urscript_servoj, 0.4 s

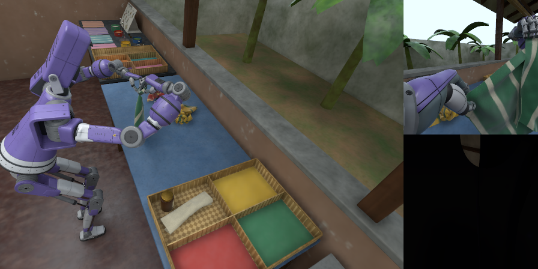R joints 114 33 -40 63 152 -108 -54, 457 -132 441, -39 58 -72, -40 60 70, 0, tips 15 43 122, 20 56 125, 4 56 124, -13 52 122. L joints 72 64 -28 121 89 -47 30, 501 128 273, 6 -66 -75, -88 32 -35, 0, tips 14 -40 124, 21 -52 126, 4 -51 124, -12 -47 122. Torso joints 375. Base. Camera 222 -1084 1025, 41 63 -66, 89 -45 11
servoj([1.9898, 0.5743, -0.7068, 1.0950, 2.6511, -1.8930, -0.9498]) # right
rq_move(255) # right
set_thumb([0.015, 0.043, 0.122]) # right
set_index([0.020, 0.056, 0.125]) # right
set_middle([0.004, 0.056, 0.124]) # right
set_ring([-0.013, 0.052, 0.122]) # right
servoj([1.2630, 1.1091, -0.4915, 2.1146, 1.5568, -0.8284, 0.5175]) # left
rq_move(255) # left
set_thumb([0.014, -0.040, 0.124]) # left
set_index([0.021, -0.052, 0.126]) # left
set_middle([0.004, -0.051, 0.124]) # left
set_ring([-0.012, -0.047, 0.122]) # left
set_torso([0.375])
set_base([0.000, 0.000, 0.0000])

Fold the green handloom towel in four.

servoj([1.9965, 0.5878, -0.7175, 1.0608, 2.6485, -1.9253, -0.9678]) # right
set_thumb([0.016, 0.050, 0.119]) # right
set_index([0.021, 0.050, 0.122]) # right
set_middle([0.004, 0.054, 0.123]) # right
servoj([1.3085, 1.1975, -0.4414, 2.2375, 1.4002, -0.8352, 0.6927]) # left
set_thumb([0.016, -0.051, 0.119]) # left
set_index([0.020, -0.044, 0.122]) # left
set_middle([0.004, -0.048, 0.123]) # left
